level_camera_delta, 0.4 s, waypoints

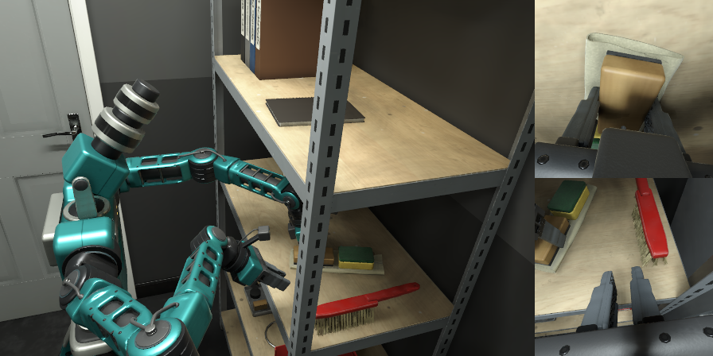R 58 701 706, 75 64 18, 30 -9 -95, 20. L 161 789 898, 31 95 -1, 4 0 100, 52. Camera 813, 2 52 86, 100 -4 0

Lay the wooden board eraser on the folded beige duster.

R500500500 L486460501500500500524
